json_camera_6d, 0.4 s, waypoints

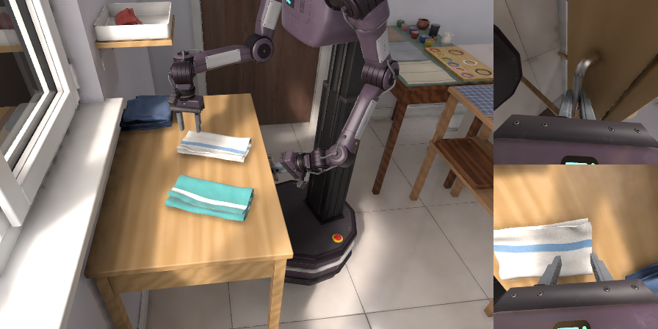R -204 -132 1328, 3 82 57, -97 -12 23, 53. L 99 18 1396, -75 17 64, -60 -57 -56, 12. Base. Camera 1577, 0 -77 -64
{"right": {"position": [-0.204, -0.132, 1.328], "rotation": [-0.252, 0.558, -0.791, -0.967, -0.117, 0.226], "gripper": 0.053}, "left": {"position": [0.099, 0.018, 1.396], "rotation": [-0.267, 0.807, -0.526, -0.603, -0.566, -0.563], "gripper": 0.012}, "base": [0.000, 0.000, 0.000]}

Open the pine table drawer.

{"right": {"position": [-0.204, -0.132, 1.328], "rotation": [-0.252, 0.558, -0.791, -0.967, -0.117, 0.225], "gripper": 0.053}, "left": {"position": [0.254, 0.006, 1.410], "rotation": [-0.269, 0.805, -0.529, -0.605, -0.569, -0.557], "gripper": 0.000}, "base": [0.000, 0.000, 0.000]}
